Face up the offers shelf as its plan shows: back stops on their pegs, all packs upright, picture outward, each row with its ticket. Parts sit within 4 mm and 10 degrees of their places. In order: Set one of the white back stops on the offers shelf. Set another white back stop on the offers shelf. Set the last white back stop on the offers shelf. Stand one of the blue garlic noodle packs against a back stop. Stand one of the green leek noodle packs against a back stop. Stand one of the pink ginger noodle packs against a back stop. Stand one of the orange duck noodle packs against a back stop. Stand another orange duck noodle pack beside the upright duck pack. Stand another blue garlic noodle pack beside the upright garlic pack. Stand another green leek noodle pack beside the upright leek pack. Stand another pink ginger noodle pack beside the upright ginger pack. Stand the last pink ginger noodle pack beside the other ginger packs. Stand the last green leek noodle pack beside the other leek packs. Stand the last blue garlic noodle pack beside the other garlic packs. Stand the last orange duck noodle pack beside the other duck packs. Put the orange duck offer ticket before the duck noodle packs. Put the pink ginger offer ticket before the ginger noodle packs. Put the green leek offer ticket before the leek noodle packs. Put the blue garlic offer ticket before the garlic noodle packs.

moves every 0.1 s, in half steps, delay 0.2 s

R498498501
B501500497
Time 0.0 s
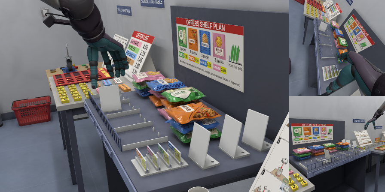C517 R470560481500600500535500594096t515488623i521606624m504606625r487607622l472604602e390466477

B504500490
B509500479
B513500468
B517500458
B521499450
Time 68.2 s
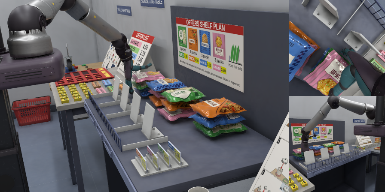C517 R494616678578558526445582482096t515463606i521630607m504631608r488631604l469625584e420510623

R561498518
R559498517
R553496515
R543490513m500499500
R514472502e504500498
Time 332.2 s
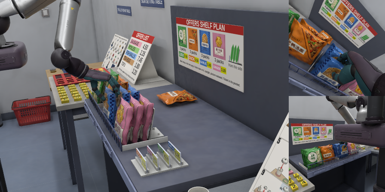C517 R456605584521598506593478531030t516530623i521574625m504575625r487576621l472587610e430493622

Re503508505
hold
hold
hold
R495504498t501515495i500491499m500495499r500499500l500501500
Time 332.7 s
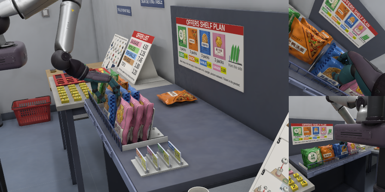C517 R456605584521598506592478531030t516530623i521575625m504575625r487577621l472587610e431494623

Rt499500500i500499500m500499500r500499500l500501500
R492504497t500498500i500502500m500502500r500502500l500502499
R492502497t500496500i500504500m500504500r500504500l500503499
R495492498t500490500i500506500m500506500r500507500l500505498
R500478500t500488501m500505500r500504500l500504499
R505468502t500491501i500501500m500500501r500498500l499500500
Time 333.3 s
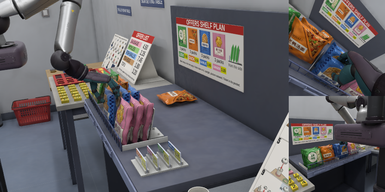C517 R456606583521598506592478531037t515527623i521578625m504578625r487579621l473588609e431494622

R505462502i500497500m500496500l499498500
R503450503m500496500l500494500
R503436501l500492500
R500432500e466442516
R499434498l500496500e466446516
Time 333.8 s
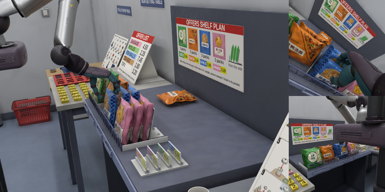C517 R457598584521598506593479531047t515516624i521579625m504578625r487579621l473586609e427485624

R499448498e471458513
R499460498e479468507
R500476500
hold
hold
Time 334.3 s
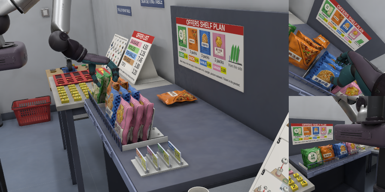C517 R457587584521598505592478531047t515516624i521578625m504578625r487579621l473580609e421477627

hold
hold
B503494500
B507485500
B512473501
R503502492 B517463501
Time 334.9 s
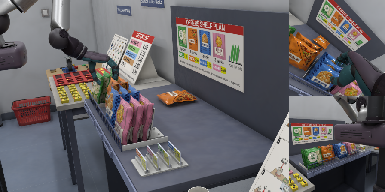C517 R458586583521598505592478531047t515516624i521578625m504578625r487579621l473580609e423476625

B521455501
B523449500
B525444500
B527441501
B527440501
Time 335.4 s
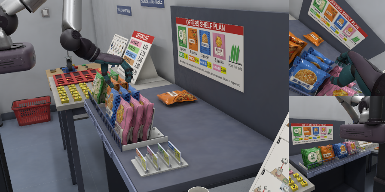C517 R475586565521598506592479532047t515516624i521578625m504578625r487579621l473580609e441477605

B526442501
B525446501
B522452501
B518460501
B514469500
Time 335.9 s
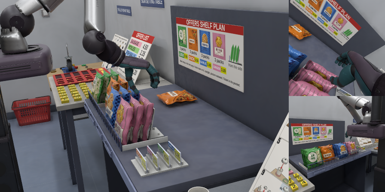C517 R499586540521598506592478532047t515516624i521578625m504578625r487579621l473580609e464476581

B510479500
B505489500
hold
hold
hold
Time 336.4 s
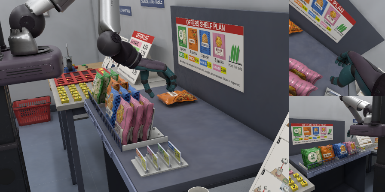C517 R508586530521598506592479532047t515516624i521578625m504578625r487579621l473580609e471476573

hold
hold
hold
hold
R504504529501512502500t500497500i500502500m500503500r500502500l500503500
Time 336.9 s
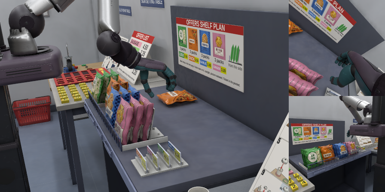C517 R508586530521598506592478532047t515516624i521578625m504578625r487579621l473580609e471477573

R511510561502524504500t500485500i500514500m500514500r500514500l500510500
R521518603503540507500t500477500i500525499m500523501r500524501l500518496
R525522630504550509500t500468495i500534493m500531496r500529496l499529486e421478620
R529526648505556511500t500470490i499532486m500537484r500532488l498531478e407486633
R529530654505560511500t500472484i500525484m500526485r500528484
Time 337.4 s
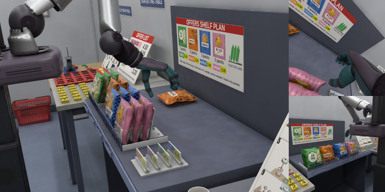C517 R510588541519598504597481517083t515498625i521597625m504596626r487597622l472595607e463473585

R528530657507562510500t499481486m500514490
R526532657507564510500t500490491i500509493m500508494
R526534657508562507500i500504497r500503497l499504496
R527536659510562507500t500498497r500502498l499504496
R526538657511562506500t500499499m500501499l499504495
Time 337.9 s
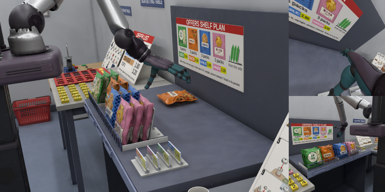C517 R517595572513599502596488473096t515465608i521629608m504628610r487629606l471620589e443476612

R526540657511562506500e418616595
R526542656511560504500e440620574
R527542653511560504500e463622554
R526544651510560502500e490620535
R524548648512558501500e517618518
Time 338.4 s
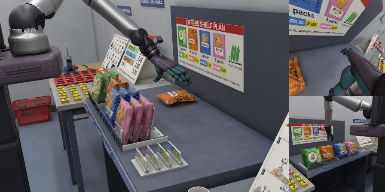C517 R523603606510599505574496433096t515464606i521630607m504630608r487631604l470624585e427499631

R523548635511554499500
R520548619511548499500
R516546596509540500500
R513544576506530499500
R507538549504520500500
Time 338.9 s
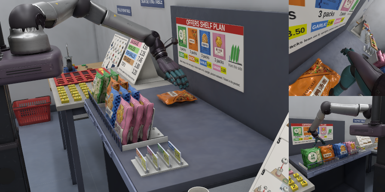C517 R529613636512599507542502409096t515464606i521630607m504630608r487631604l470624585e434522632

R504530529504512500500
R501518513
hold
hold
hold
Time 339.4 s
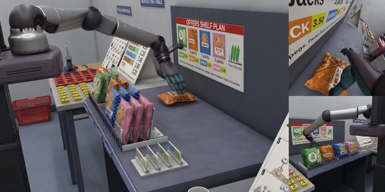C517 R530621645513599508530504405096t515464606i521630607m504630608r487631604l470624585e441531628

hold
hold
R498498496
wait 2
R497522495
R497548495
R497560493
R497554495500496500500
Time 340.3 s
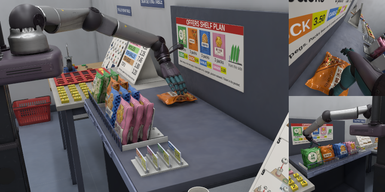C517 R530622645513599509530504405096t515464606i521630607m504630608r487631604l470624585e442533627

R497536497499486503500
R497522499498474505500
R496510500497454508500
R496504500494436511500
R496500500492422512500
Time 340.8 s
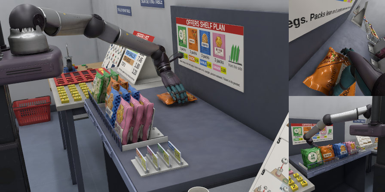C517 R530632644510599509539504408096t515464606i521630607m504630608r487631604l470624585e442537627

R496498500490416511500
R494498501489414510500
R493498499490414507500
R493498499493414503500i500499500
R495498498496414502500
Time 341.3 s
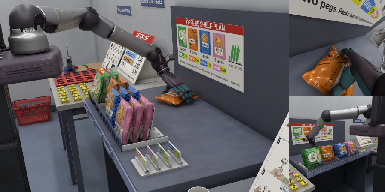C517 R529632645497600505582505443096t515464606i521630607m504630608r487631604l470624585e437527630

R495500498498412501500
R494500496500412500500
R494500496502412499500
R494500496502414499500i500499501
R494500496502412499500
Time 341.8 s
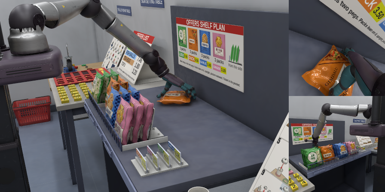C517 R528633645494600499600506504096t515464606i521630606m504630608r487631604l470624585e448512624

R494500496502412499500
R494498496503412501500
R496498495504412500500
R499498494504414500500t498500500i500499502
R504496494504416500500e591598282
